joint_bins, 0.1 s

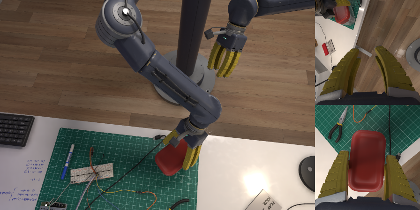R joints 83 28 -117 74 -146 82 110, 738 -331 80, 32 -43 -85, -92 -36 -16, 93. L joints 86 11 -112 120 60 -77 -120, 497 -104 176, 45 -36 -82, -89 -14 -43, 41. Camera 860 -420 882, -38 8 -92, 26 97 -2

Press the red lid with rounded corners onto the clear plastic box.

128 126 127 127 128 130 127 187 128 128 128 128 128 128 128 93
